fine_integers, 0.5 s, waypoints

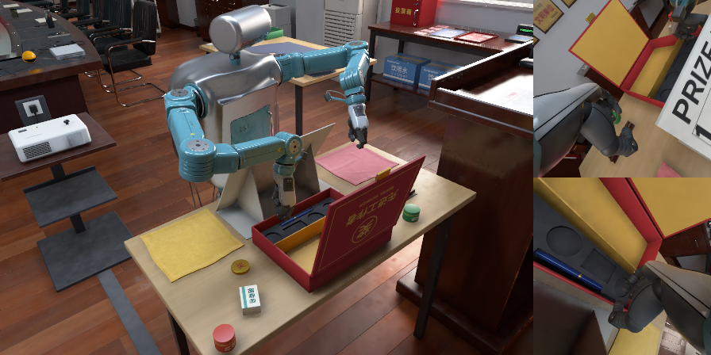R 414 -179 91, -49 -9 -87, 80 -46 -40, 10, tips 18 29 106, 18 65 108, 6 43 74. L 481 161 201, 0 0 -100, -82 57 0, 19, tips 17 -23 106, 17 -70 108, 6 -44 74. Base. Camera 1102 -923 854, -59 61 -53, 74 67 -5
41362,-17902,9106,-24298,-15234,7089,952,1787,2942,10622,1758,6461,10776,638,4327,7374,48080,16065,20096,-14512,27854,76,1892,1722,-2293,10602,1708,-7014,10808,609,-4357,7418,0,0,0

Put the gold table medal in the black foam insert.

41342,-17901,9120,-24350,-15260,7298,1012,1779,2903,10682,1757,6451,10769,636,4337,7396,48058,16057,20121,-14375,27935,53,1892,1693,-2278,10652,1761,-7024,10813,612,-4403,7333,1521,2521,-1673
